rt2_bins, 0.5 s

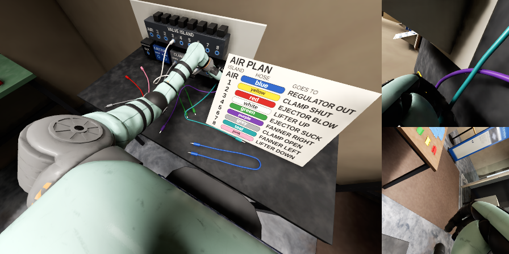R 356 -351 264, -30 17 -94, -50 -87 0, 12, tips 15 22 90, 14 57 92, 5 37 62. L 636 202 46, 42 0 -91, 2 100 1, 0, tips 15 -30 90, 16 -46 91, 6 -37 60. Base. Head 30 56. Camera 101 35 535, 40 28 -87, 50 -87 -5

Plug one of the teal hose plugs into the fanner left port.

0 128 128 128 128 128 128 216 128 128 128 128 128 128 128 128 128 133 128 128 128 128 128 255 128 126 127 129 129 127 128 128 125 128 128 128 128 128
